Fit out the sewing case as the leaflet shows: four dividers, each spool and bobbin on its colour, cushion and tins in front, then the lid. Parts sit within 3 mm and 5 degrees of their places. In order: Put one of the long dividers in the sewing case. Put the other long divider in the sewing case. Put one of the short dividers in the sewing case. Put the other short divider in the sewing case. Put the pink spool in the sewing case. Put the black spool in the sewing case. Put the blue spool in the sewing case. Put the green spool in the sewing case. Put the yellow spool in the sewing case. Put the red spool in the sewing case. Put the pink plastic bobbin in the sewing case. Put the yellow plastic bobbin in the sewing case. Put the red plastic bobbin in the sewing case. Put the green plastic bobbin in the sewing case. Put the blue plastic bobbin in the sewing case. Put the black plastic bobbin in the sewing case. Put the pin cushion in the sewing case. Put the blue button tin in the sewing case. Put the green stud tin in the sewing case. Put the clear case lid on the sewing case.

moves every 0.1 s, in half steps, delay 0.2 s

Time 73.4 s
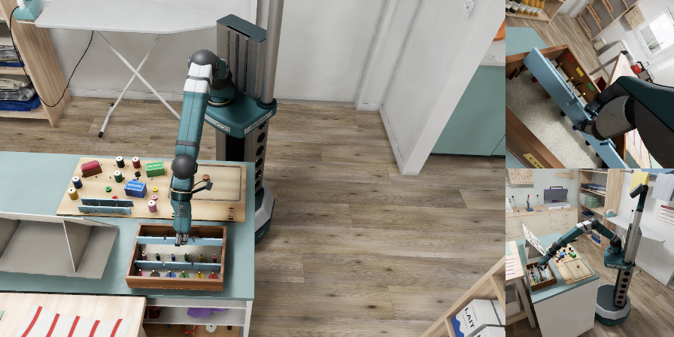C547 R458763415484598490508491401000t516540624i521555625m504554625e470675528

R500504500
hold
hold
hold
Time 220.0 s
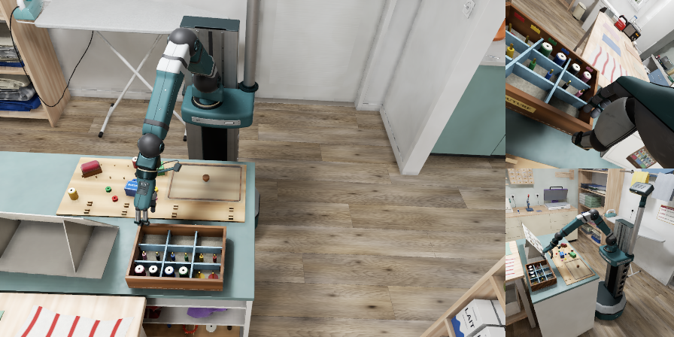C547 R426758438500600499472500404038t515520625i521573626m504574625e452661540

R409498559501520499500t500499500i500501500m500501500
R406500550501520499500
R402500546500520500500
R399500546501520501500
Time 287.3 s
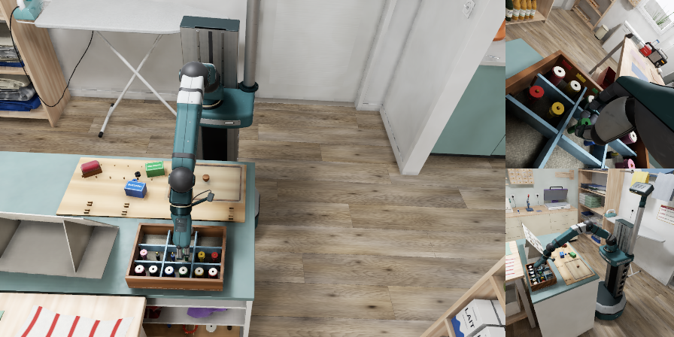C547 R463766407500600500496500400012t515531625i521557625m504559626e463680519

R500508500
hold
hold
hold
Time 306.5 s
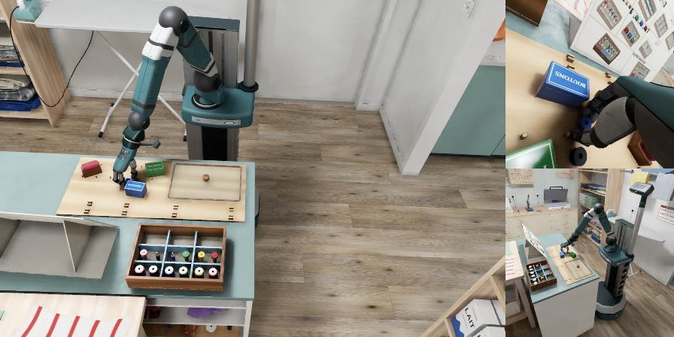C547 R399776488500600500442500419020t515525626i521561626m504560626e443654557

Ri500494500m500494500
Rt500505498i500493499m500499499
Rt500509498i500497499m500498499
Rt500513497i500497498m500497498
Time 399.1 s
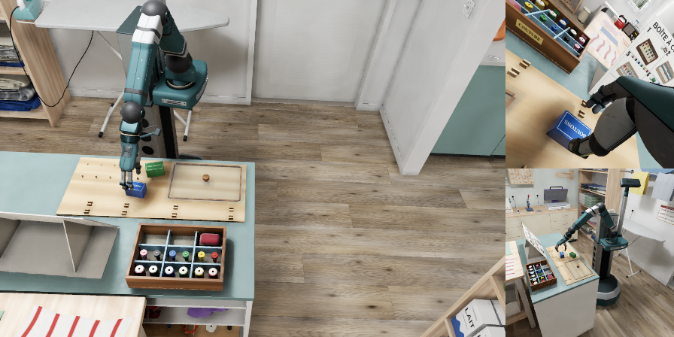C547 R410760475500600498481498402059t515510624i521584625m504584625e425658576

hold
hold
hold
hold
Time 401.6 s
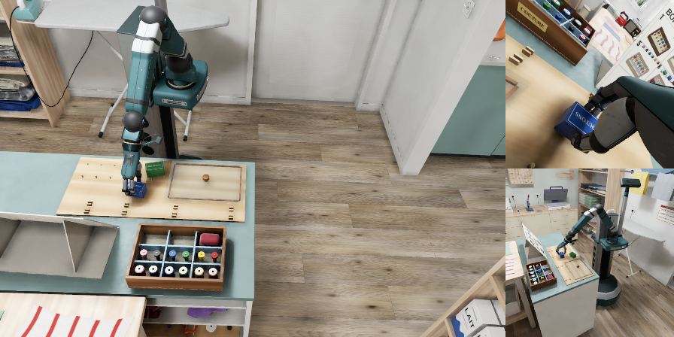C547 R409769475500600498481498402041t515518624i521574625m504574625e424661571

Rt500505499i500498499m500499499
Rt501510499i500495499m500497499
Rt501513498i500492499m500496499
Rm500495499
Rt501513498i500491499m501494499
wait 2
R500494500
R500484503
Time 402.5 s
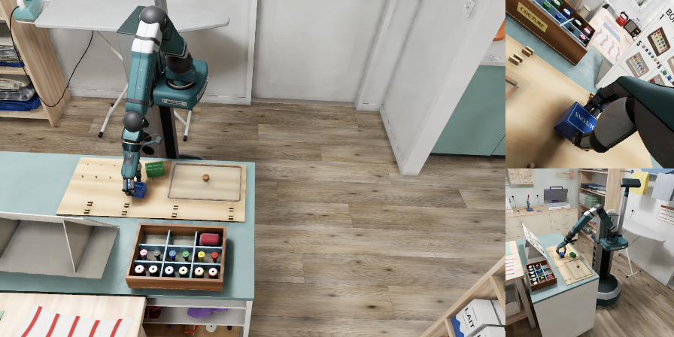C547 R409769475500600498481498402037t515520624i522572626m504572626e424661571

R504468501
R511454500500498500500
R526450492503494500500
R541456485503492500500
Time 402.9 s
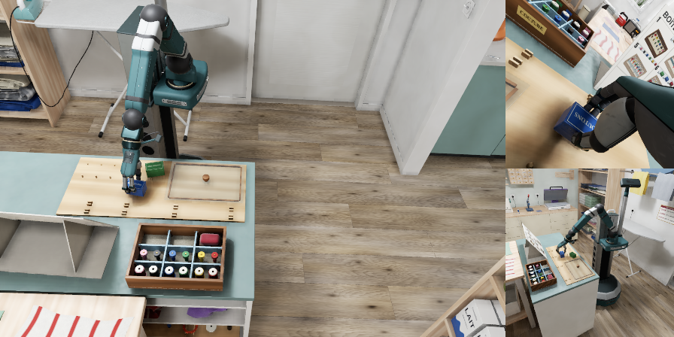C547 R410765475500600498481498402037t515520624i522571626m505572626e425659574

R555468476504490499500
R567478474504488499500
R574482472504486499500
R575482474504486499500
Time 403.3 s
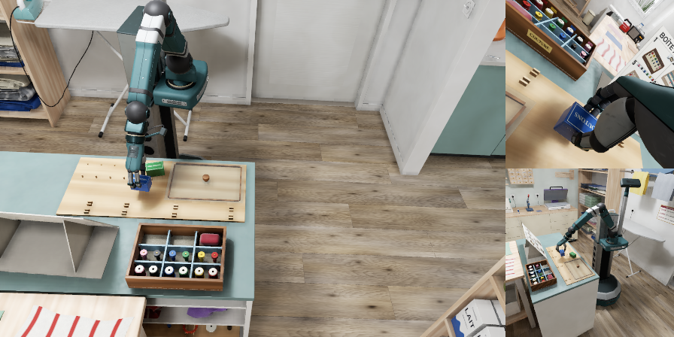C547 R418757472500600501487501401037t515520624i522571626m505572626e428658575

R569480476503486500500
R561482479503488500500
R550486485503490500500
R540490489503492500500
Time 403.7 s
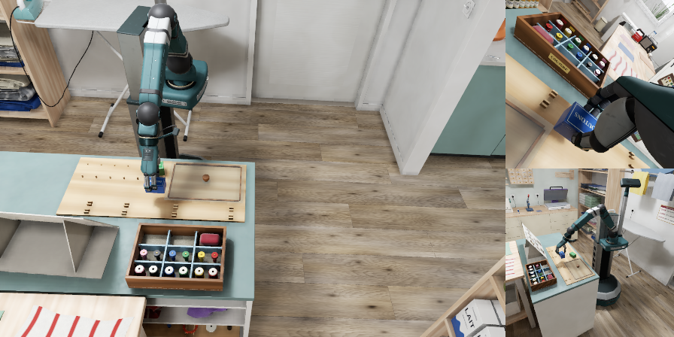C547 R433753466500600503497503400037t515520624i522571626m505572626e432660572

R530492493
R518494496501498499500
R510498499
hold
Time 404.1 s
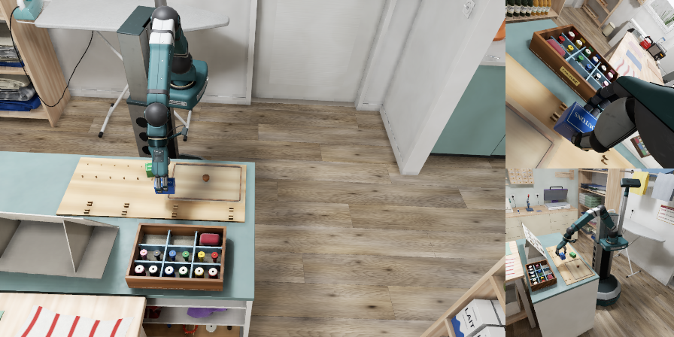C547 R440751464500600505502505400037t515520624i522571626m505572626e434660571

hold
hold
B503500496
B512500483
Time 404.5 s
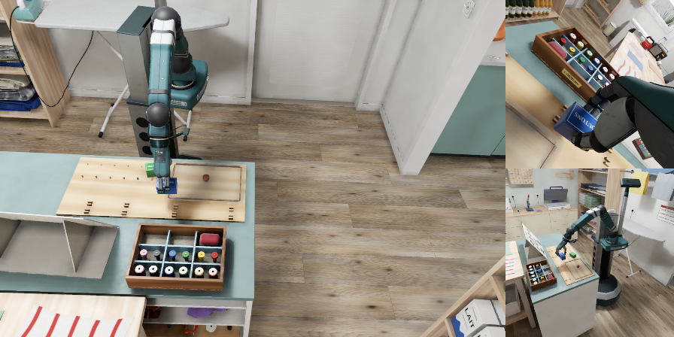C547 R441751464500600506502506400037t515520624i522571626m505572626e435661571

B525499465
R501500499 B536498448
B543498438
R497500500 B546497435
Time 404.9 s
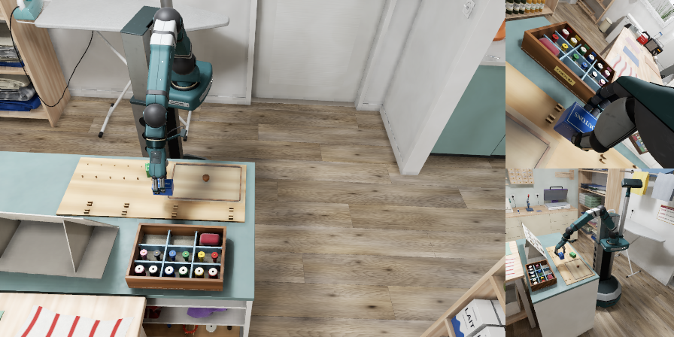C547 R435751461501600505493506400037t515520624i522571626m505572626e439661568

B546497436
B540498444
B530499460
R499498501 B517499477
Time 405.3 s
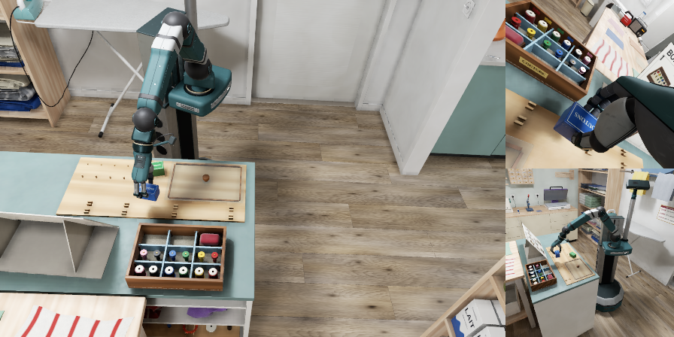C547 R423751456501600505475506403037t515520624i522571626m505572626e446661560

Rt502514497i499492498m499495498
R501498501
hold
R501500499
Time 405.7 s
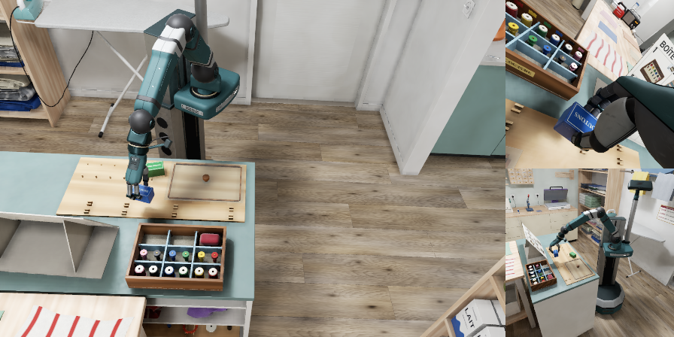C547 R421751455502600505471506404037t516520624i521572625m504572625e448661558

hold
hold
hold
hold
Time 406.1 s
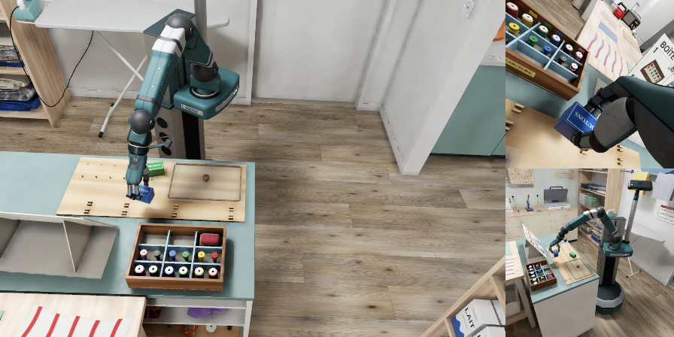C547 R421751455502600505471506404037t516520624i521572625m503572625e448661558

R506500494500498500500t500513498m501495499
R514500486
R526500475503494500500
R537500463504492499500
R551500449504490499500
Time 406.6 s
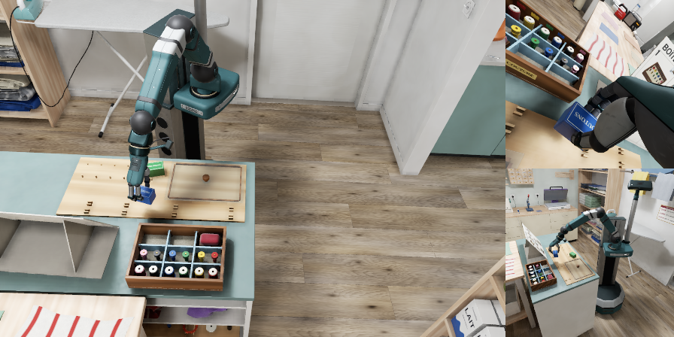C547 R424751453502600506473506404037t516520624i521572625m504572625e448662556

R563500438504488499500
R567498434506486500500
R570496434506486500500
R571496433504488499500
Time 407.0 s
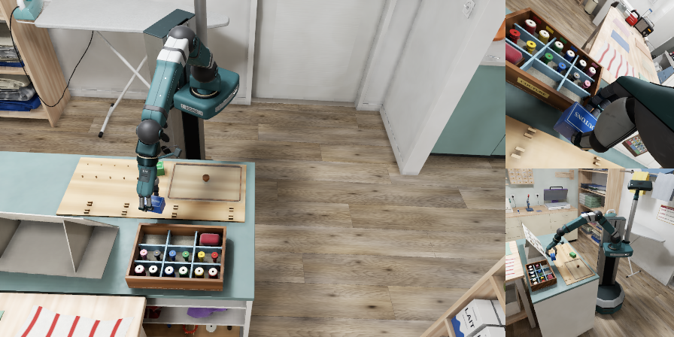C547 R435751441502599510482510402037t516520624i521572625m504572625e451669547

R570496431504488499500
R564498437506488500500t499514497
R558502445504490499500
R550512456503494500500
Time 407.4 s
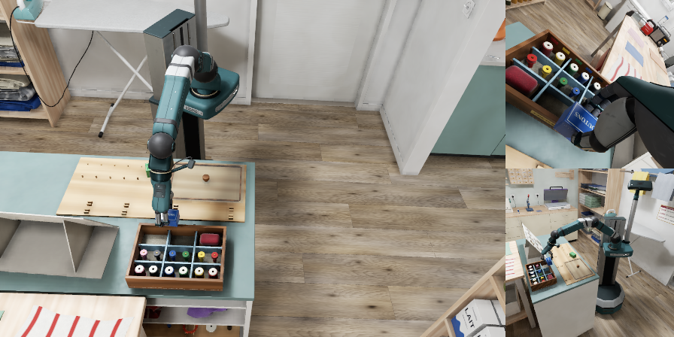C547 R449751427501599515491515402037t516520624i521572625m504572625e455682536

R538524465501494499500
R523532478
R510534490
R503532500500500500500
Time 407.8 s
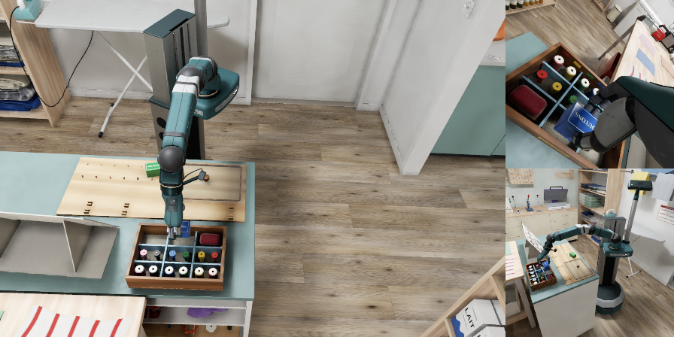C547 R457755420501599517495517402037t515520624i521572625m504572626e458695529

R500528500
R500524500
R500516500
R499506501
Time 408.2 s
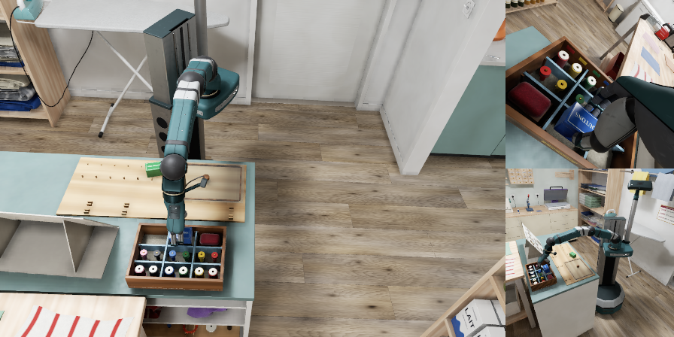C547 R457761420501598517495517402037t515520624i521572625m504572626e458696528

R499502501
hold
hold
R500504500
R499510501
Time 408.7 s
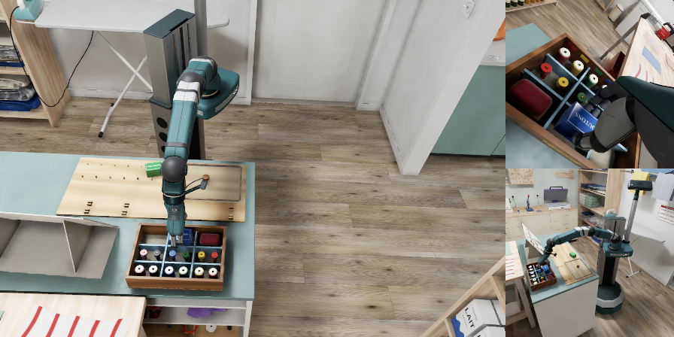C547 R457762420501599517495517402037t515520624i521572625m504572626e458696528

R500514503t502513497
R500514503
R500514503
R499512501
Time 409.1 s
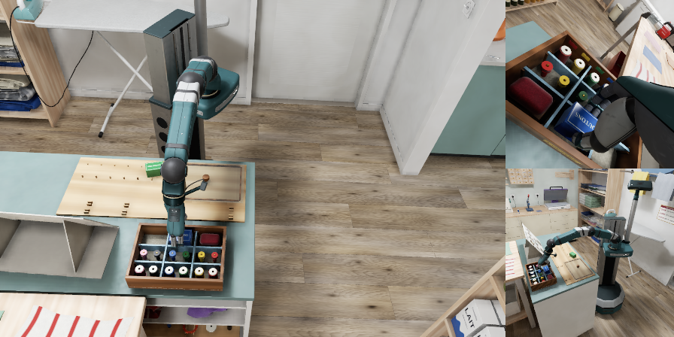C547 R457764420501599517495517402037t515520624i521572625m504572626e458696528

hold
R500502500
hold
hold
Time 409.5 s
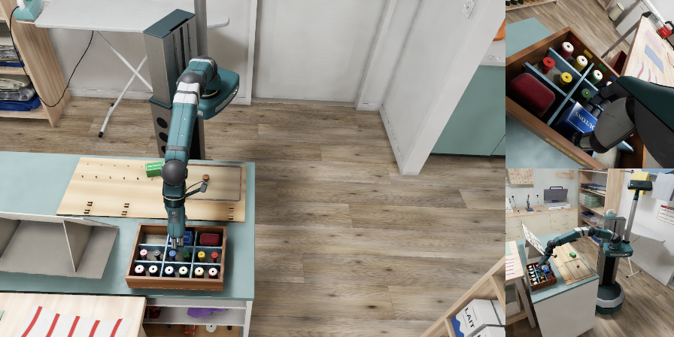C547 R457767420501599517495517402037t516520624i521572625m504572626e458696528

Rt500507499i500496499m500497499
Rt500501500i500500501m500499500
Rt500498500i500502500m500502500
Rt500497500i500503500m500503500
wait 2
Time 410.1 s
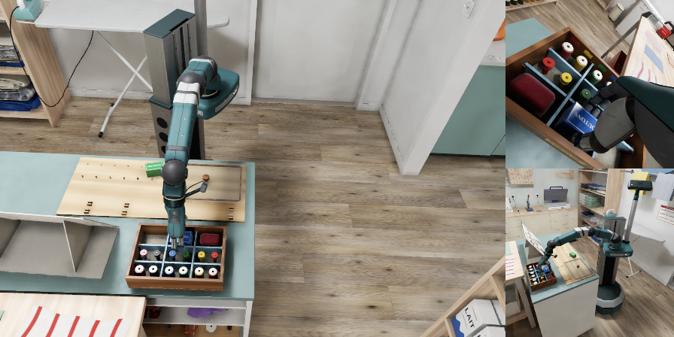C547 R457767420501599517495517402040t516519624i521573626m504574626e458696528

Rm500501500
Rt500497500m500501500
Rt500496500m500502500
hold
Rt500495500
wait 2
R504500496503498500500t500500501i500498500m500499500
R511500492t500505500i500496499m500498499
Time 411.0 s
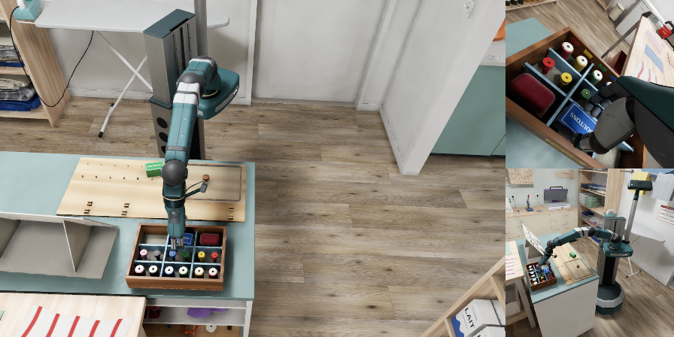C547 R457767420501599517495517402042t516518624i521575625m504576625e458697528

R518500487506498500500t500511499i500493499m500496499
R521500487506496500500
R521500493506496500500t500510498i500494499m500496499
R518500499t499499501i500500501m500497501
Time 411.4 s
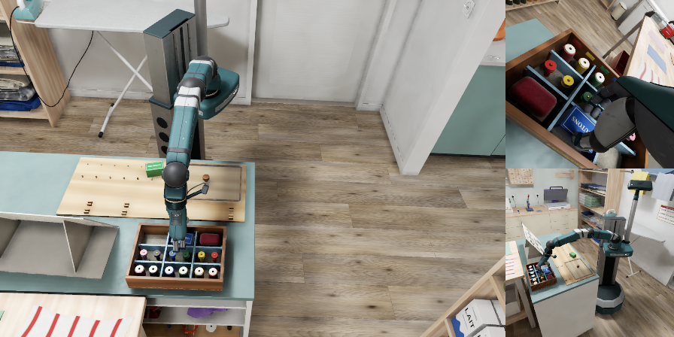C547 R459766419501598520496520402032t516525623i521570625m504573624e459705525

R511500503503498500500i500501501m500497501
R504500504t500497501i500501501m500501501
R499500504t501505499i500495499m500499499
R497500506t500499500i500499500m500499500
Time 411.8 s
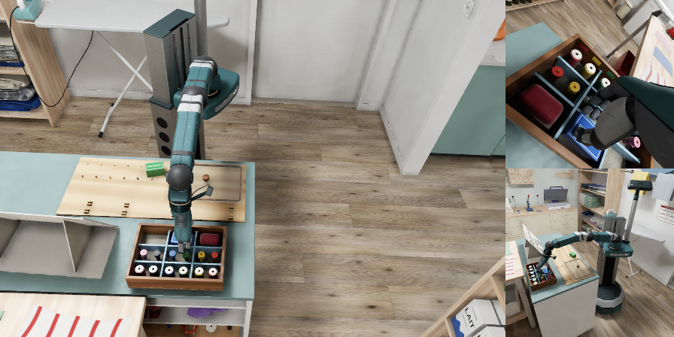C547 R462767418500597523499523403028t515526624i521568625m504569625e460708524

R499500507500502500500t500498501i500499500
R500500508i500499500
R499500507
R499500507
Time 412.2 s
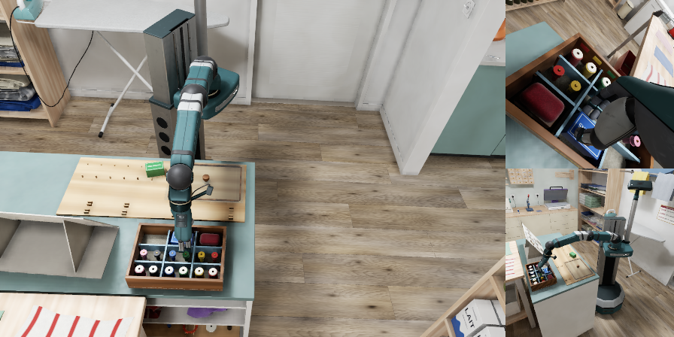C547 R462767419501597522498522403029t515526624i521570626m504569625e460704525

Ri500495499
hold
Ri499493498
Ri499492498
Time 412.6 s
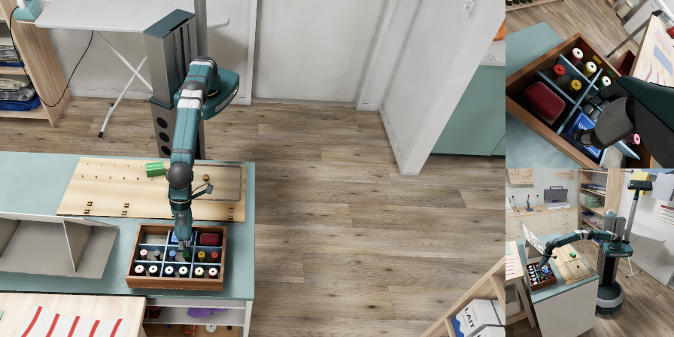C547 R462766420501598522498522403031t515525625i522573626m504569625e460703525

R499500501i499491498
R496498499i499490498
R496494496500500500500t500499500i500491498m500501500
R497484497497500500500i500495499
R499474499t500497500i500505501m500503500
